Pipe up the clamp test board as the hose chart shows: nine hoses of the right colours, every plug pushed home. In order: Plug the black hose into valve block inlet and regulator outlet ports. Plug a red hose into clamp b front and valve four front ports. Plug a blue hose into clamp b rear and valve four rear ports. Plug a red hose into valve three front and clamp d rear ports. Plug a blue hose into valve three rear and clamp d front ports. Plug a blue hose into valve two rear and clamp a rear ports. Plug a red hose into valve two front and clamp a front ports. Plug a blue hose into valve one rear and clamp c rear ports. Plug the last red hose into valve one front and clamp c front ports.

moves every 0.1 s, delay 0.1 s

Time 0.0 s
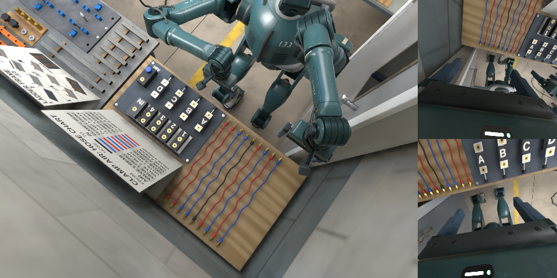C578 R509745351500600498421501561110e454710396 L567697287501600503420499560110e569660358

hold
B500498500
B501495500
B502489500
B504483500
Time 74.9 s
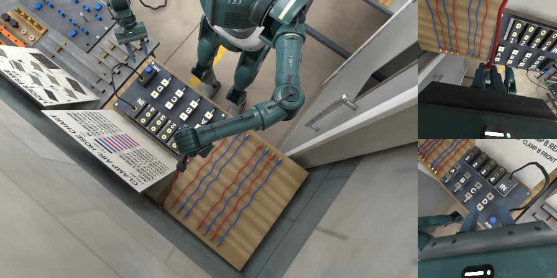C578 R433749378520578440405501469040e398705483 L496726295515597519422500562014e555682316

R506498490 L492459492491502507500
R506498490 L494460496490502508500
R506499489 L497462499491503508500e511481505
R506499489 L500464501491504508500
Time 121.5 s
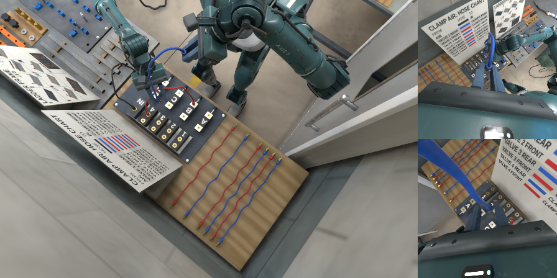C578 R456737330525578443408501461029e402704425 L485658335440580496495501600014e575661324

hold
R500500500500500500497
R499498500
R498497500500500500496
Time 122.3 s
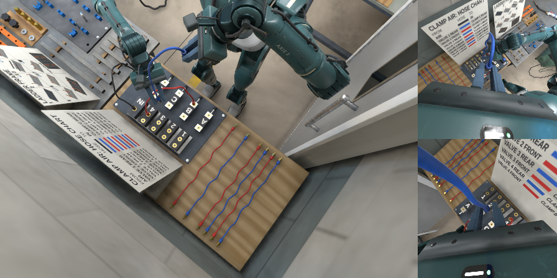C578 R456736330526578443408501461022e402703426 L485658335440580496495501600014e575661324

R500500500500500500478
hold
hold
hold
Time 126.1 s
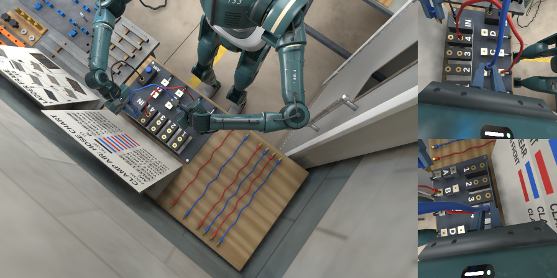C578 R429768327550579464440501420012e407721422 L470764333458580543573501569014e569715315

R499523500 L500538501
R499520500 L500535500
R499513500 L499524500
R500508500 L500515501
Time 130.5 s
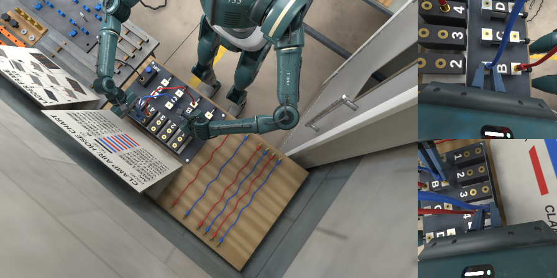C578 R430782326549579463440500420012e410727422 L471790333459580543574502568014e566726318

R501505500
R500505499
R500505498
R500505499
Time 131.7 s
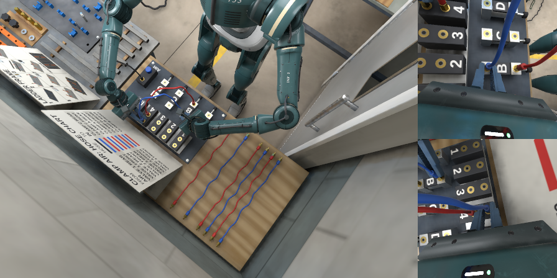C578 R430786326549579463440500420012e411728421 L471790334459580543573502568014e566726318

hold
R502508499500500500500
R501506499
R501505499
R501504499
R502503498
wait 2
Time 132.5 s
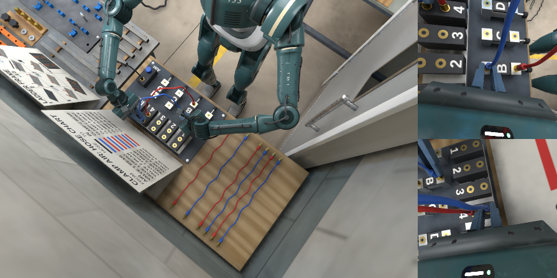C578 R430786326549579463440500420012e411729421 L471790334459580543573502568014e566726318

R501501499
R501500499500500500514 L500499499500500500514
R501500499500500500508 L500499499500500500507
hold
L501500500
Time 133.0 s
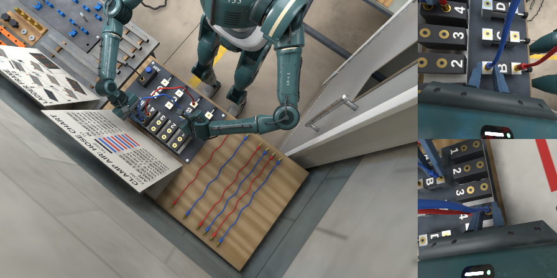C578 R430786326549579464440501420020e412728421 L471790333459580543573502568021e566725318

hold
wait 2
R499498501 L502497498
R498496502 L505493494500499500500
R495492504 L510485487499498499500
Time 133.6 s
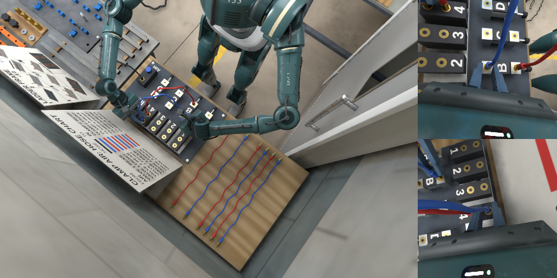C578 R430786326549579464440500420020e411728421 L471789333459580543573502568021e568725317

R493490505 L515478483498496498500
R492486506 L516473480496492495500
R493484506 L516472480495489493500
R493483506 L515472481494487492500
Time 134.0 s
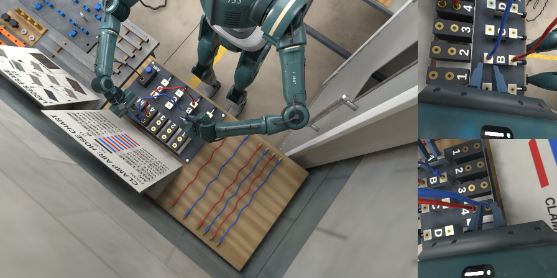C578 R427782328549579463440500420020e409727423 L477781326459583537569501573021e573720316

R495483505 L515473483494487491500e511475497
R496481503 L513475483494487491500
R496480502499500499500 L512478483494487491500
R497480503 L511484486495487490500
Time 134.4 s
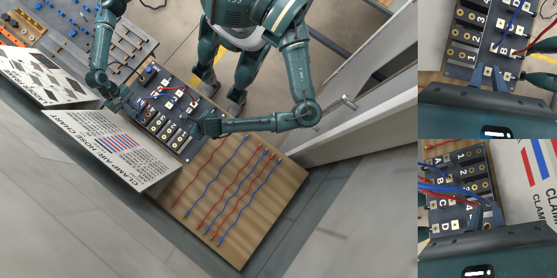C578 R425774330549579463440500420020e407723426 L484769319464590523554500584021e578710315

R498479503 L510489490497487489500
R499479502 L510496494499488489500
R499479501 L510500495499489488500
R499479501e496488501 L510502495500489488500
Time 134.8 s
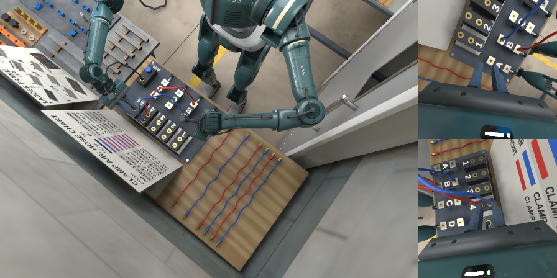C578 R424765331549579463439500420020e405720427 L489764314475596512537497593021e578705315

R499479501500500499500 L510502495500488488500
R500480501 L510502495500488488500
R501480500 L510501496500488488500
R500480500 L510501496500488487500
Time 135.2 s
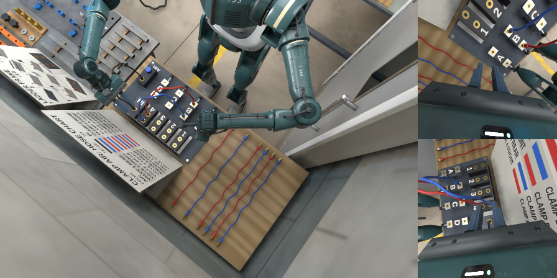C578 R424756332550578463439501420020e403716428 L494765312491599510519492598021e574703314

R500480501 L511501495499489488500
R500481502 L510501495499489488500
R500480502500501499505 L511502495500488488500e489494499
R503481503500503499500e495491507 L510501495500488488500
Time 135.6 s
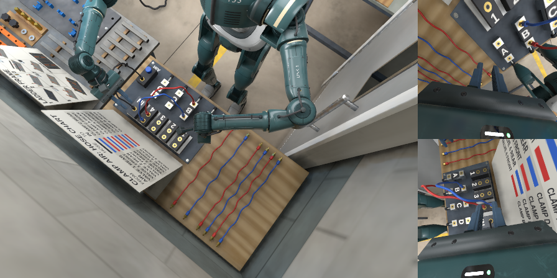C578 R424748332550578463440501420020e403712428 L499765310507599509500491600021e569702313

R506483506500505500500 L510500495500488488500
R509486508500506500500 L510500496500489488500
R510489509499507500500 L511500496500488488500
R510493509500507500500 L510500496500488488500
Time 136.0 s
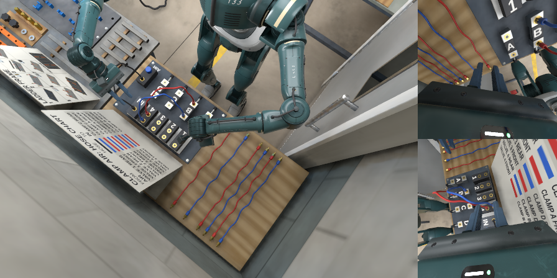C578 R426740334548578459434501425025e400709431 L504765309523597512481492598021e565701313

R510494509500507500504 L510501497500488488500
R510494509500507499500 L510501497500489488500
R510494509500507499504 L511502498500489488500
R510494508500507500500 L513506502502488488500
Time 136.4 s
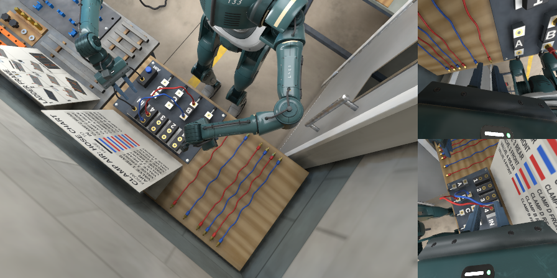C578 R430738338543578454427501432029e398708437 L508765308537591518463496593021e560701313

R510494507500506500503 L515511507504488489500e496505501
R510494507500506500500 L517514511505488490500
R510494508500507500500 L518517515506488491500
R510495509500507500500 L519521517507488491500
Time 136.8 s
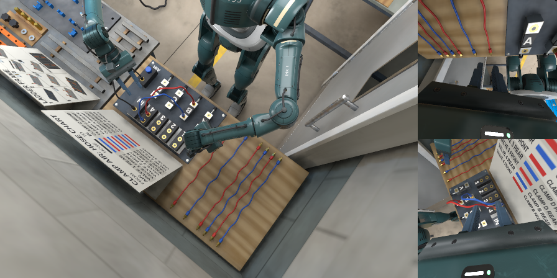C578 R434735341538577450420501440035e397705442 L514768311547583530447499585021e558703313

R510493508500507500504 L518520516508488491500
R510494508500507500500 L518521516508488491500
R510494508500507500500 L519522516507488491500
R509495509500507500500 L519525516507488491500
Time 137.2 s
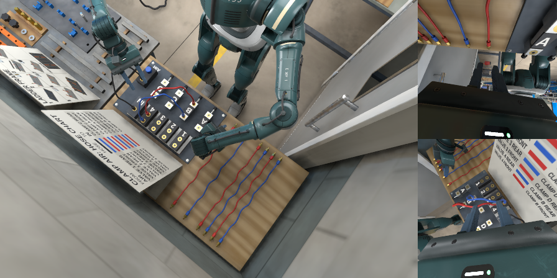C578 R438732345532578445413500450039e396703446 L523778319550571550431498572021e562712314

R510495510500506500504 L518529516507489491504
R510495508500506500500 L513531513505493494500e500517503
R508496506500505500500 L509532509503496497500
R505497504501504499500 L505525505
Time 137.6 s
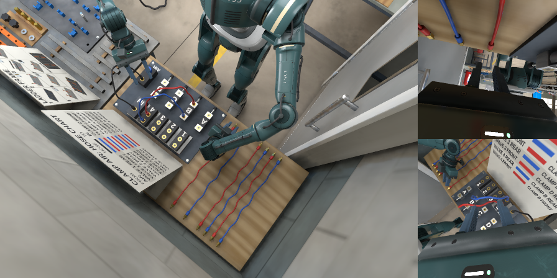C578 R442730349527577443410500457043e395702447 L529789325550561562422500563025e562718316

R503497502 L502515503
R502499501500501500500 L500507501
L500503500499500500503
hold
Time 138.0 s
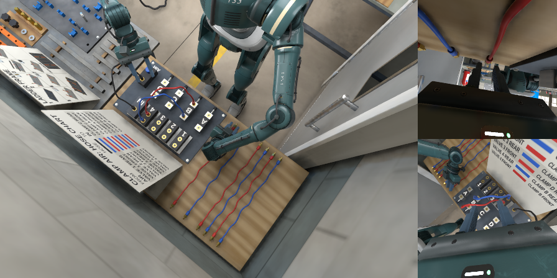C578 R443729350525578442408501461043e395702447 L531796327549560564421500561025e561723317

L500500500500500500494
hold
hold
hold
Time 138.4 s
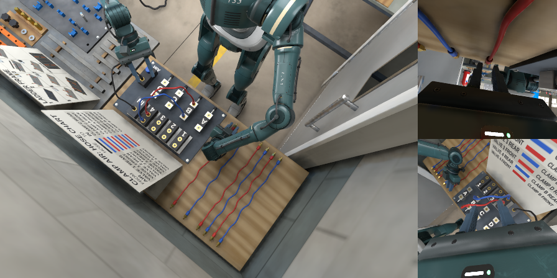C578 R443729350525578442408501461043e395702447 L531796327549560563421500561022e561723317

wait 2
L501500500
L501502500
L500504499
L500504499
L500504499
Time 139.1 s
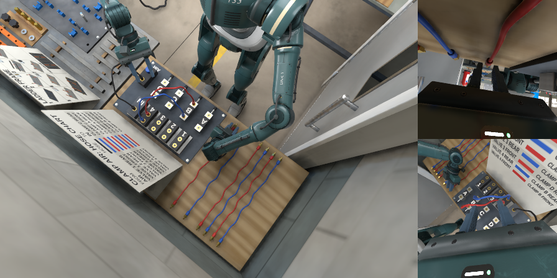C578 R443729350525578442408501461043e395702447 L531797327549560563421500561022e561723317

L501504499
L501503500
hold
hold
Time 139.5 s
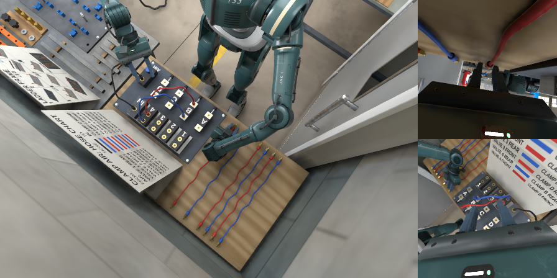C578 R443729350525578442408501461043e395702447 L531799326549560563421500561022e560724317

hold
L500500500500500500478
hold
hold
hold
